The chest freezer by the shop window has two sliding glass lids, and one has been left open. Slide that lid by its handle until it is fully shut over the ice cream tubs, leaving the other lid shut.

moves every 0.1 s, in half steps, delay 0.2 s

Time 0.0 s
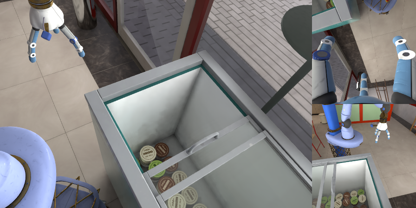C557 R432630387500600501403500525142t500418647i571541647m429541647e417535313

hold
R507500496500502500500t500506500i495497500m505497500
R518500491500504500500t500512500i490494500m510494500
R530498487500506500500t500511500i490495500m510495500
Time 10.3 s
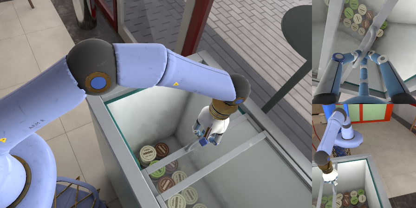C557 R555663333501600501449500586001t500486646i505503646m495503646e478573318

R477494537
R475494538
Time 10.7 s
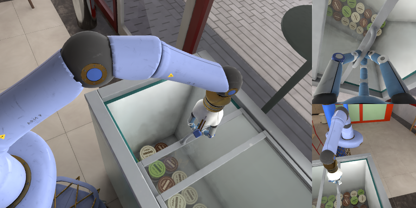C557 R551663339501600500449500586001t500486646i505503646m495503646e476572320

R471494543
R472494545
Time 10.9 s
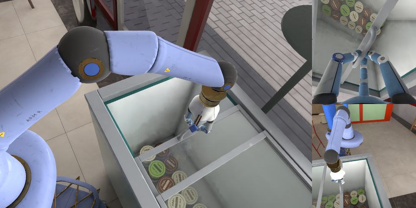C557 R549663343501600501449500586001t500486646i505503646m495502646e474571322

R472494545
R472494548
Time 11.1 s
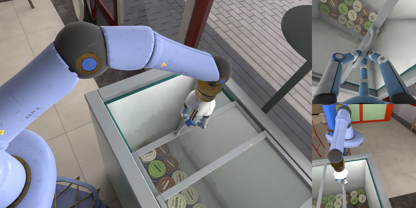C557 R546663347501600501449500586001t500486646i505503646m495502646e472571324

R470494549
R470494549500498500500
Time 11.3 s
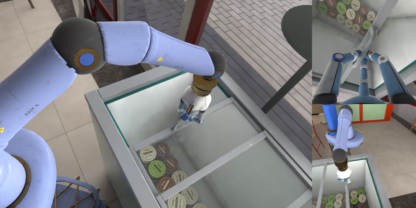C557 R544663351501600500449500586001t500486646i505503646m495502646e471570326

R470494549
R470494549
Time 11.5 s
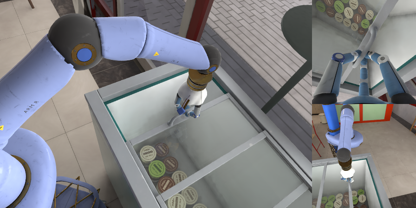C557 R541663356501600500450500586001t500486646i505502646m495502646e469570328

R470494549
R471494546
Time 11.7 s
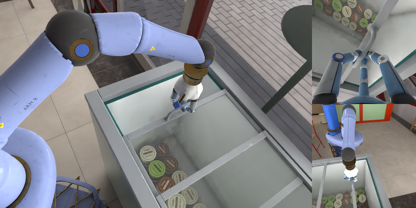C557 R538663361501600500449500586001t500486646i505502646m495502646e468570331

R472494545
R472494545
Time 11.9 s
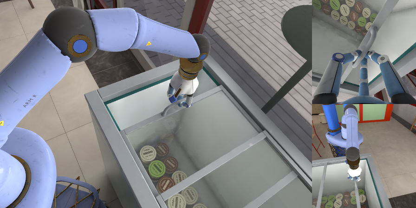C557 R535663367501600500449500586001t500486646i505502646m495502646e465570334

R473494542
R475494541
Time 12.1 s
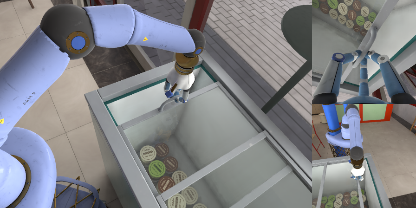C557 R533663371501600500449500586001t500486646i505502646m495502645e464570335

R476494540
R477494537
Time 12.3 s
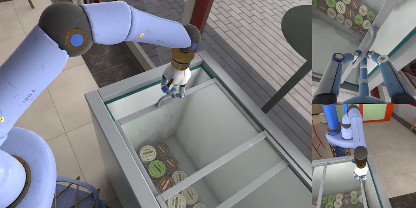C557 R530663375501600500449500586001t500486646i505502646m495502645e463571336

R480494535
R481494532
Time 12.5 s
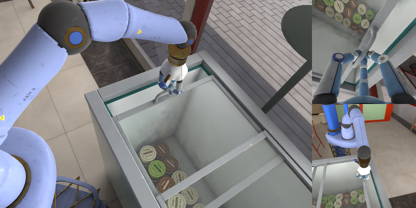C557 R528663379500600500449500586001t500486646i505502646m495502645e462572338

R482494531
R485494527
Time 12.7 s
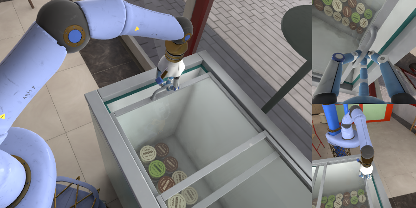C557 R525663383500600500449500586001t500486646i505502646m495502645e461572340

R487494523
R487494521
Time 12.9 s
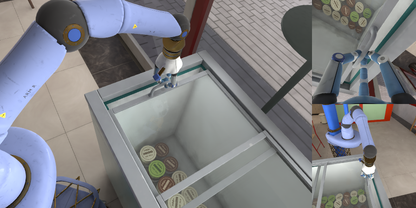C557 R524663386500600500449500586001t500486646i505502646m495502645e460573341

R489494517
R493494514
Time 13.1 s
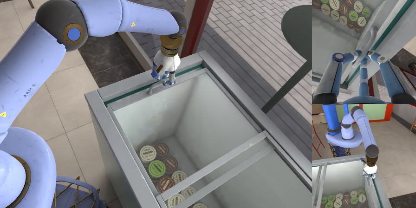C557 R522663388500600500449500586001t500486646i505502646m495502645e459574342

R496494508
R498494504
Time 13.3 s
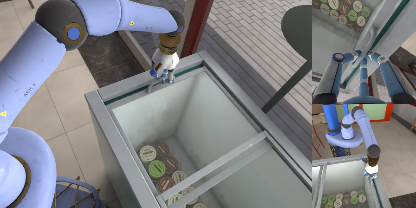C557 R521663390500600500449500586001t500486646i505502646m495502645e459574343

hold
hold
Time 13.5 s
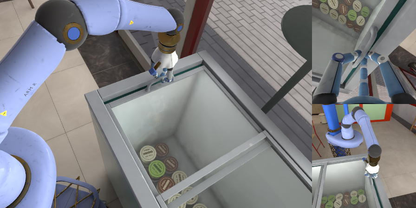C557 R520663391500600500449500586001t500486646i505502646m495502645e459574343

R496494505
R495494511
R493494514
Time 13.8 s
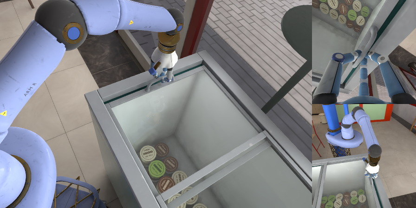C557 R520663391500600500449500586001t500486646i505502646m495502645e459574343

R490494514
R492494513
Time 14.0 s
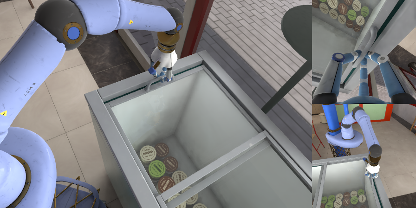C557 R520663392500600500449500586001t500486646i505502646m495502645e458574344

R493494512
R494494509
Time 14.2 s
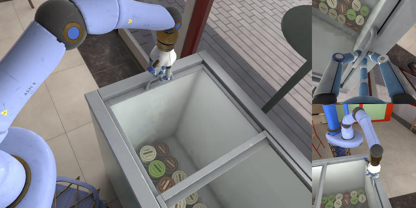C557 R519663394500600500449500586001t500486646i505502646m495502645e458575345

R492494510
R492492510500500500500m527486477
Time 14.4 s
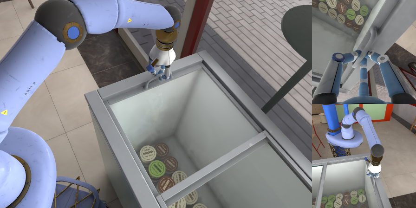C557 R519663394501600500449500586001t500485646i505502646m495502645e458575345

Ri472486476
hold
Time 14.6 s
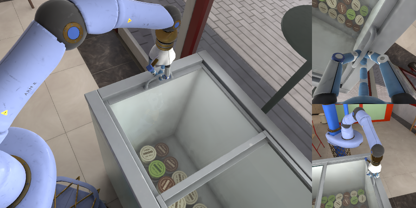C557 R518663394501600500449500586001t500485646i505501646m495501645e458575345

hold
R493494512
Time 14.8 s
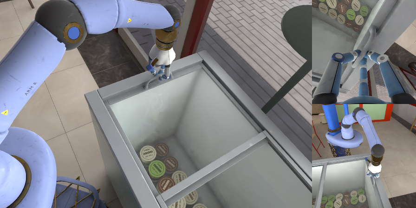C557 R518663395501600500449500586001t500484646i505501646m495501645e458575345

R490494514
R488494518
R488494518
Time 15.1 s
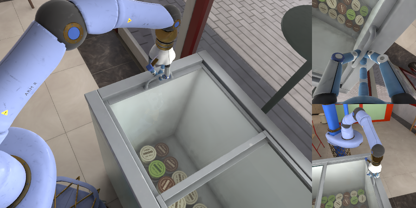C557 R518663395501600500449500586001t500484647i506500646m496500645e458576345

R488492518
hold
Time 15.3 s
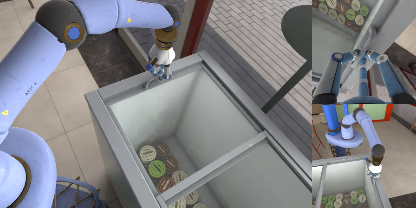C557 R518663395501600500449501586002t500483647i506499645m496499645e458576345

hold
R492492510t500526485i473489478m525489479
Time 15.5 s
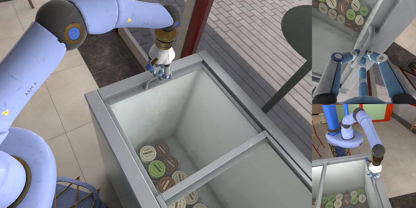C557 R518663395501600500449501586003t500482647i506498645m496498644e458576345

R494492506t500508498i491499495m508499496e493496504
R497492502t500470507i533522509m466523510
R499494498t500446503i558537505m442537505
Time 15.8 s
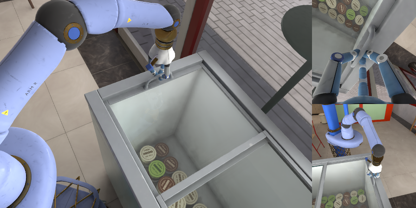C557 R518663395500600500449500586003t500482647i506498645m496498645e458576345

Rt500446498i561539499m444535502
Rt500464492m460525492
